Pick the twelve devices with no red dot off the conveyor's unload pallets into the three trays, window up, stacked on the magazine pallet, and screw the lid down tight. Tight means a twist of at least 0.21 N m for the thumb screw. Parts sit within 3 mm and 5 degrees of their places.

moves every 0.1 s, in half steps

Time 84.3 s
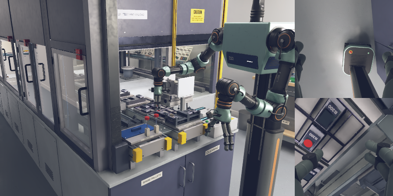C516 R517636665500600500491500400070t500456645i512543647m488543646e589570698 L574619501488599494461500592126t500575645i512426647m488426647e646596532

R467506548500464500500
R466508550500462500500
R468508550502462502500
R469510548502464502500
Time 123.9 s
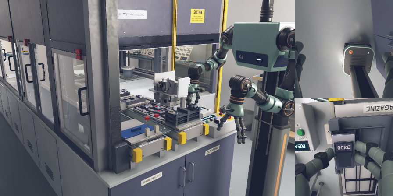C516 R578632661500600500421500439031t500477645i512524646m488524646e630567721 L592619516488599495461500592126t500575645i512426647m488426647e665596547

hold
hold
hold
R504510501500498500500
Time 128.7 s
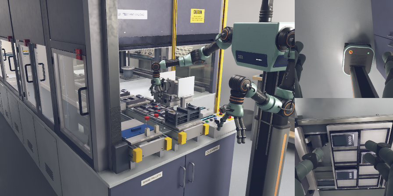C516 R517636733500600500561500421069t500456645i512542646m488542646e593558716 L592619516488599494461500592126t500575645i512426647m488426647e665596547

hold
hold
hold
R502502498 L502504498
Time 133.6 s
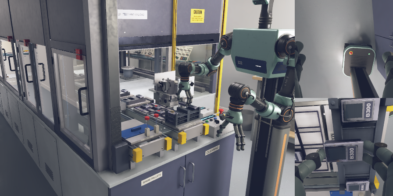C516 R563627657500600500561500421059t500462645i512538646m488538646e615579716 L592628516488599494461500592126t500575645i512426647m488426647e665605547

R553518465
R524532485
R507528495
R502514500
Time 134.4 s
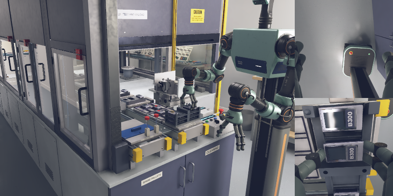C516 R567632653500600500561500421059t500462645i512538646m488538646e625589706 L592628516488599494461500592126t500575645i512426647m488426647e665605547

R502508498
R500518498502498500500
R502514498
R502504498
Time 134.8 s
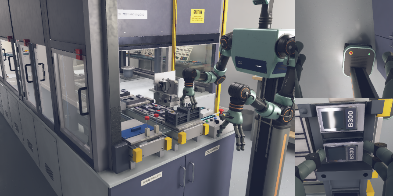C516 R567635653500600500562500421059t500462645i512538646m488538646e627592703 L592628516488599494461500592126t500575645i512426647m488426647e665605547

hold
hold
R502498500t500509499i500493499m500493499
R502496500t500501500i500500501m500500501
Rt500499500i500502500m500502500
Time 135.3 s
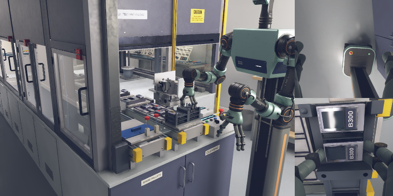C516 R567635653500600500562500421061t500461646i512539647m488539647e627591704 L592628516488599495461500592126t500575645i512426647m488426647e665605547

R502492500t500497500i500503500m500503500
R500472500t500496500i500503500m500503500
R493454505i500503500m500503500
R461460520t500497500
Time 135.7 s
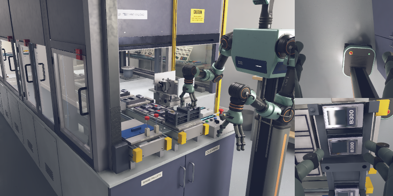C516 R566629654500600500562501422068t500457646i512542647m488542647e623589707 L592628516488599495461500592126t500575645i512426647m488426647e665605547

R428482537
R410498545
R403504548
R405506546
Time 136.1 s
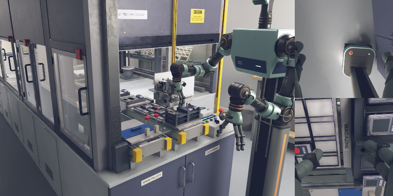C516 R546629664501600500562500421070t500456646i512543647m488543647e609581712 L592628516488599494461500592126t500575645i512426647m488426647e665605547

R409506547500500502500
R416508555
R420510564
R431514577
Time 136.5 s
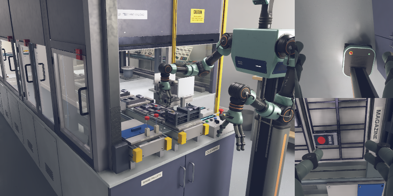C516 R527631676500600500562499421070t500456646i512543647m488543647e600579710 L592628516488599495461500592126t500575645i512426647m488426647e665605547

R443516588
R462520594
R475520601
R489522604
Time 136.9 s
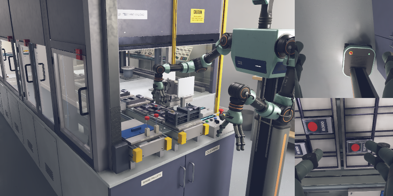C516 R519636697500600500562500421070t500456646i512543647m488543647e597573714 L592628516488599495461500592126t500575645i512426647m488426647e665605547

R497522604502502502500
R501522605
R501522605
R500520600
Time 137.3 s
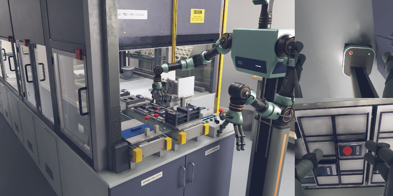C516 R519641719500600500561500421070t500456646i512543647m488543647e597566718 L592628516488599494461500592126t500575645i512426647m488426647e665605547

R499520594
R501516576
R502512556
R502504527
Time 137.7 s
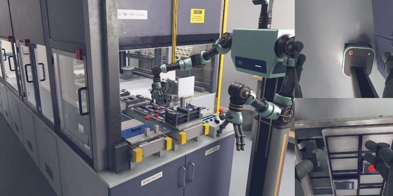C516 R518645734500600500561500421070t500456646i512543647m488543647e594566717 L592628516488599494461500592126t500575645i512426647m488426647e665605547

hold
hold
R502496498
hold
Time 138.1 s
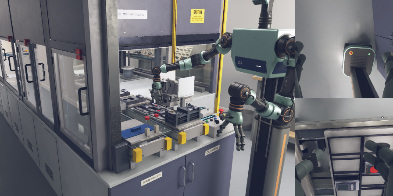C516 R518645734499600500561501421070t500456646i512543647m488543647e594566717 L592628516488599494461500592126t500575645i512426647m488426647e665605547

B509503500
B523507501
B538511501
B547514502
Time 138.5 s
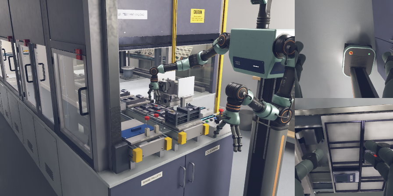C516 R510644728499600500561501421070t500456646i512543647m488543647e587566711 L585627510488599494460501592126t500575645i512426647m488426647e658605541

B548515502
B541513502
B527509501
hold
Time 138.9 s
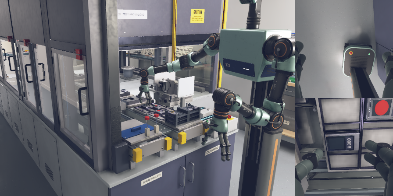C516 R494645714500600501562501421070t500456646i512543647m488543647e572566699 L570629496489599495460500592126t500575645i512426647m488426647e645605530

hold
hold
hold
hold
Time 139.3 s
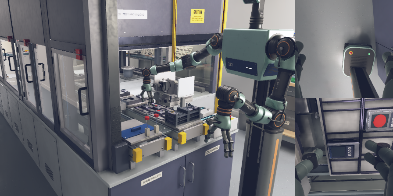C516 R498644717499600500562500421070t500456646i512543647m488543647e573565700 L574627499488599494460501592126t500575645i512426647m488426647e645605530

hold
hold
hold
hold
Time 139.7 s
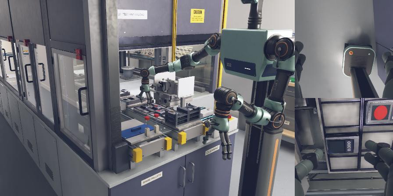C516 R496645716500600500562500421070t500456646i512543647m488543647e572566699 L572628498488599494460500592126t500575645i512426647m488426647e645605530

hold
R502498498
R498508498
R498518500
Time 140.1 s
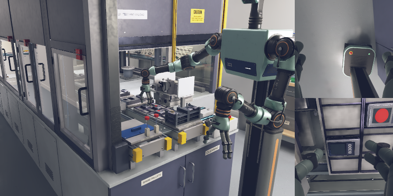C516 R496646716499600500562500421070t500456646i512543647m488543647e572566698 L572628498488599494460500592126t500575645i512426647m488426647e645605530

R500526500500502500500
R504528501
R504518499500500500500
R504504499
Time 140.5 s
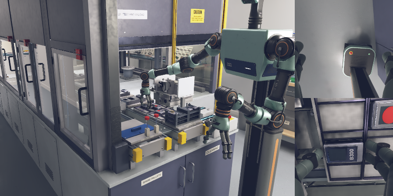C516 R496651716500600500561500421070t500456646i512543647m488543647e570569695 L572628498488599494460500592126t500575645i512426647m488426647e645605530

hold
hold
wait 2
Rt500508500i500495500m500495500
Rt500510500
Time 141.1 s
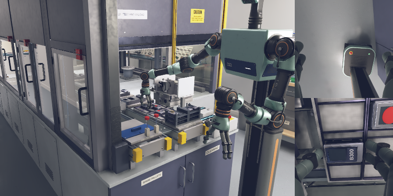C516 R496651716500600500561500421068t500457646i512542647m488542647e570569695 L572628498488599494460500592126t500575645i512426647m488426647e645605530

Rt500505500
Rt500500499i500500499m500500499
Rt500506499i500495499m500495499
Rt500514498i500491499m500491499
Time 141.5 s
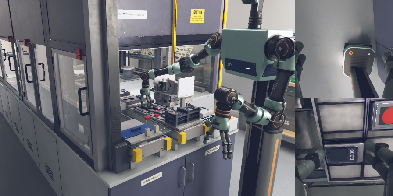C516 R496651716500600500561500421061t500462645i512539646m488539646e570569695 L572628498488599494460500592126t500575645i512426647m488426647e645605530

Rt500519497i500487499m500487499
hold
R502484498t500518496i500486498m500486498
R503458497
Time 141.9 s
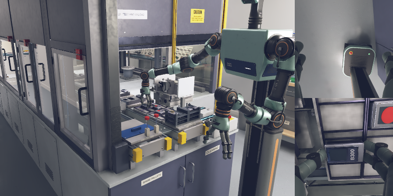C516 R496649716500600500561500421059t500463645i512539647m488539647e570569695 L572628498488599494460500592126t500575645i512426647m488426647e645605530

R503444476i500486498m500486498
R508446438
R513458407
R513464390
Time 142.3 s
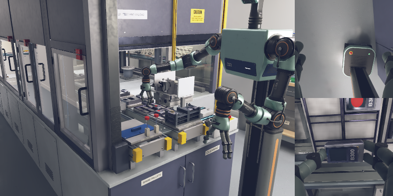C516 R497639702500600501561501421059t500463645i512539646m488539647e575564702 L572628498488599494460500592126t500575645i512426647m488426647e645605530

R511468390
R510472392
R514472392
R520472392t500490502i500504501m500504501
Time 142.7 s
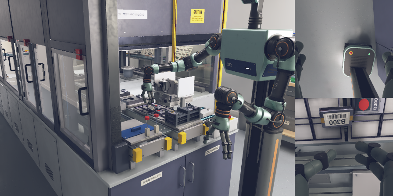C516 R500634679499600501561501421030t500480642i512526645m488526645e577568700 L572628498488599494460500592126t500575645i512426647m488426647e645605530

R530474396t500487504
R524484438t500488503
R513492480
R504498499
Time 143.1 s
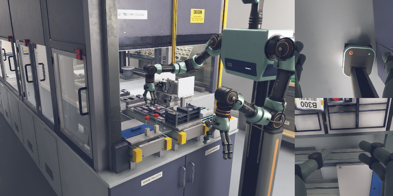C516 R503631668499600500561501421049t500466645i512533646m488533646e577572698 L572628498488599494460500592126t500575645i512426647m488426647e645605530

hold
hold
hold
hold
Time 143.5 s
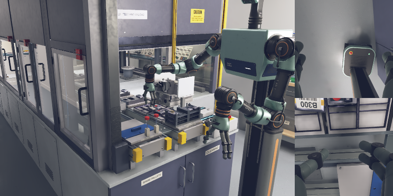C516 R503631669500600500561500421050t500466645i512533646m488533646e577572698 L572628498488599494460500592126t500575645i512426647m488426647e645605530

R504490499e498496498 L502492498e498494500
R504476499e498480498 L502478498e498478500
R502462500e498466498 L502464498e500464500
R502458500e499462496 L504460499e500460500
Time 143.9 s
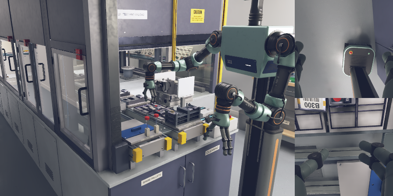C516 R503626669500600500561500421050t500466645i512533646m488533646e577568698 L572622498488599494460500592126t500575645i512426647m488426647e644601530

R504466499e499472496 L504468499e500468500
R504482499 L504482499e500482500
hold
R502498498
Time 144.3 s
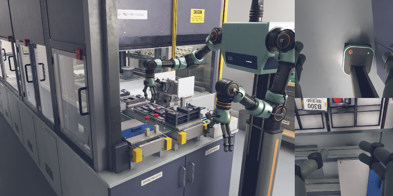C516 R503623669500600500561500421050t500466645i512533646m488533646e577563698 L572619498488599494460500592126t500575645i512426647m488426647e645596530

hold
hold
R507502506500516500500t500502500i500498500m500498500 L502498498
R509508514500532500500t500504499m500497500
R510510519500538500500t500502500m500498500
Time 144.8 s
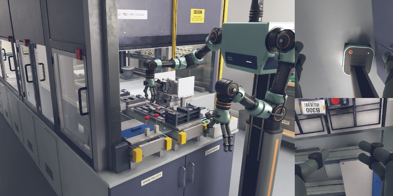C516 R504624670500600500552500415047t500468645i512532646m488532646e578563699 L572619498488599494460500592126t500575645i512426647m488426647e645596530

R510510519500538500500t500505499i500496500m500496500
R511510517500538500500t500499500i500500501m500500501
R511510517500540500500m500501500
R508510518502538500500t500498501i500501500
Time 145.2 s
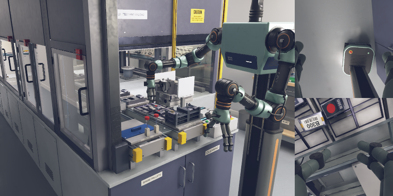C516 R505627674500600500526500403044t500469645i512531647m488530647e580560701 L572619498488599494460500592126t500575645i512426647m488426647e645596530

R510510519502538500500m500501500
R511510517500538502500
R511510517500540500500
R509510516500538500500
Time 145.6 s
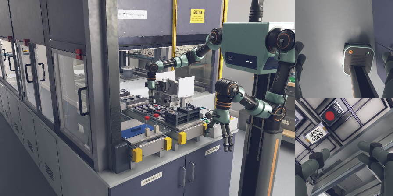C516 R507630678500600501498501400046t500468646i512531646m488531647e581558703 L572619498488599494460500592126t500575645i512426647m488426647e645596530

R511510517500538500500
R511510517500540500500
R511510517500540500500
R510510519500538502500
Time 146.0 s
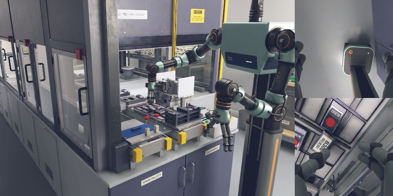C516 R508633682500600500469500405046t500468646i512531646m488531647e582556705 L572619498488599494460500592126t500575645i512426647m488426647e645596530

R510510519500538500500
R511510517500538500500
R509510516500538500500
R509510516500538500500
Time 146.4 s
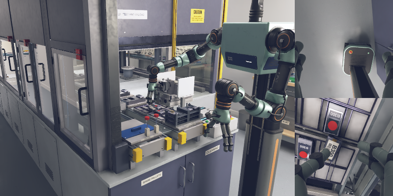C516 R509635685500600500444500417046t500468646i512531646m488531647e583555706 L572619498488599494460500592126t500575645i512426647m488426647e645596530

R511510517500538500500
R511510517500538500500
R511510517500538500500
R511510517502540500500
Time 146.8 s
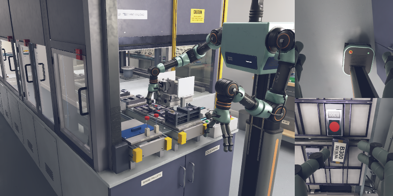C516 R511638689501600500423500436046t500468646i512531646m488531647e584554707 L572619498488599494460500592126t500575645i512426647m488426647e645596530

R509510516502536502500
R506508510500522500500
hold
R502500498
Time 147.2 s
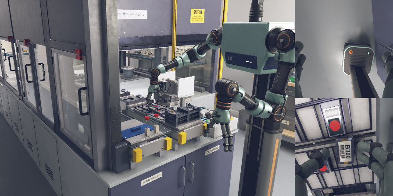C516 R512640692501600500413501450046t500468646i512531646m488531647e585554707 L572619498488599494460500592126t500575645i512426647m488426647e645596530

hold
hold
hold
R505500497512500509500
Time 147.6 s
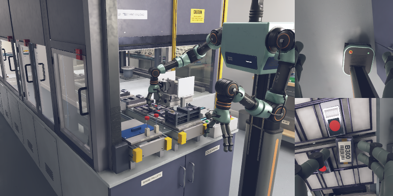C516 R512640692500600501413501450046t500468646i512531646m488531647e585554707 L572619498488599494460500592126t500575645i512426647m488426647e645596530

R508506494525500516500
R508508492531498519500
R507508489532498520500
R506508491531500519500
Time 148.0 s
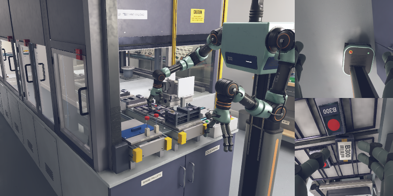C516 R512643690487597522414500449046t500468646i512531646m488531647e589558706 L572619498488599494460500592126t500575645i512426647m488426647e645596530

R504510491531500519500
R506510493532500520500
R506508493531500517500
R503504495520498511500
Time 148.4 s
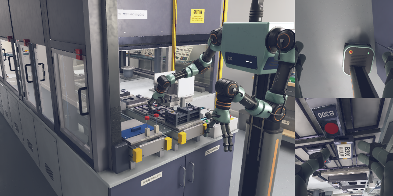C516 R513645690475587542414500449046t500468646i512531646m488531647e596571699 L572619498488599494460500592126t500575645i512426647m488426647e645596530

R502502498
R502500502502500502500
hold
hold
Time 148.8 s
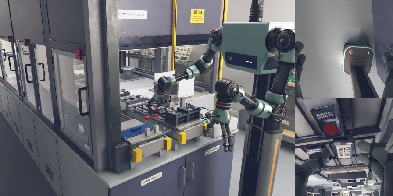C516 R512645690474586543414499449046t500468646i512531646m488531647e597573697 L572619498488599494460500592126t500575645i512426647m488426647e645596530

hold
R499508504500500498500
R496518509
R495522511
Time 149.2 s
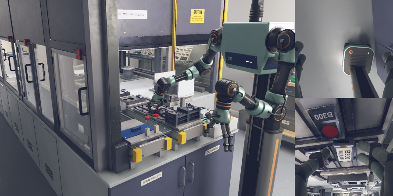C516 R512648691475587543414500449046t500468646i512531646m488531647e597574695 L572619498488599494460500592126t500575645i512426647m488426647e645596530

R495518511
R499510506
R502502500
hold
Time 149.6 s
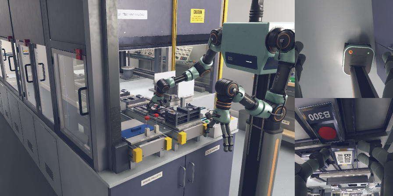C516 R511650692474586543414500449046t500468646i512530646m488531647e597575694 L572619498488599494460500592126t500575645i512426647m488426647e645596530

Ri500501501
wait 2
Rt500505500i500495500m500492500
R502498500m500489500
Rt500505500i500495500m500495500
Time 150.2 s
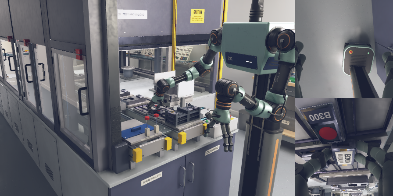C516 R511650692474586543414500449036t500472646i512527647m488524647e597575694 L572619498488599494460500592126t500575645i512426647m488426647e645596530

Rt500505500i500495500m500495500
Rt500501500i500495500m500499500
Rt500502500i500499500
R502498500t500508498i500496499m500494498
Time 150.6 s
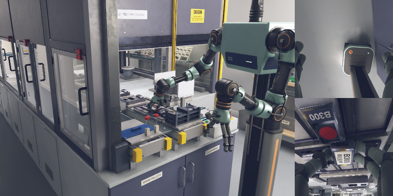C516 R511650692474586543414500449034t500473646i512524647m488524647e597575694 L572619498488599494460500592126t500575645i512426647m488426647e645596530

Rt500515495i500491497m500489496
Rt500519493i500488496m500486495
Rt500517494i500488496
Rt500517494i500487496m500485496
hold
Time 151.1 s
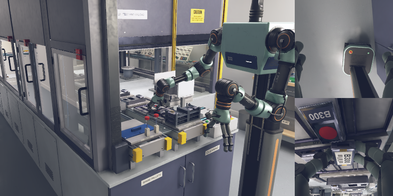C516 R511650692475587543414500449031t500475645i512523646m488523646e597575694 L572619498488599494460500592126t500575645i512426647m488426647e645596530

R502490498
R502476498
R502466498
R502464500
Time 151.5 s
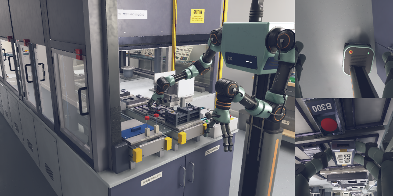C516 R511646692474586543414500449031t500475645i512523646m488523647e596573697 L572619498488599494460500592126t500575645i512426647m488426647e645596530

R502472498
R502486498
hold
hold
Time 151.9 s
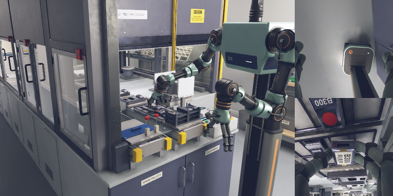C516 R511643692475587543414500449031t500475645i512523646m488523647e596570699 L572619498488599494460500592126t500575645i512426647m488426647e645596530

R498494498494504499500
R493492494488506499500
R486490489478510499500
R481490483469514499500
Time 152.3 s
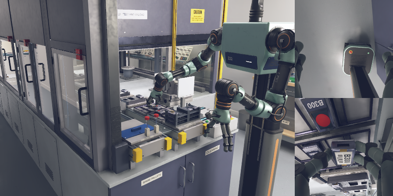C516 R509642691478591534411495454031t500475645i512523646m488523647e593568700 L572619498488599494460500592126t500575645i512426647m488426647e645596530

R479486483466516498500
R481488483466516498500
R485488484465516500500
R487488485465516500500
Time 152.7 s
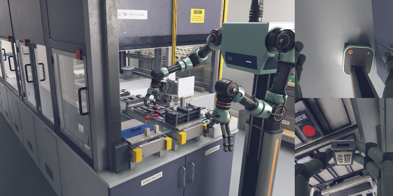C516 R504641687481597513406486467031t500475645i512523646m488523647e588561704 L572619498488599494460500592126t500575645i512426647m488426647e645596530

R491490486466516498500
R493492486464516498500
R495492487463516500500
R497492487465516500500
